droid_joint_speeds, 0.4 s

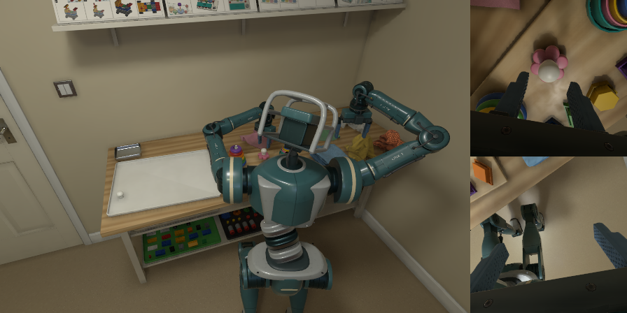R joints 0 122 39 114 -44 106 -137, 285 -304 289, 0 0 -100, 0 -100 0, 110. L joints 95 19 -81 84 -86 101 20, 487 52 112, 0 0 -100, -72 -70 0, 50. Torso joints 255. Base. Camera -729 186 909, 81 2 -59, 1 -100 -1

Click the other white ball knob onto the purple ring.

[0.00, 0.00, 0.00, 0.00, 0.00, 0.00, 0.00, 0.00, -0.01, 0.24, 0.04, 0.44, 0.07, 0.02, 0.22, 0.54, 0.000, 0.000, 0.000, 0.000]
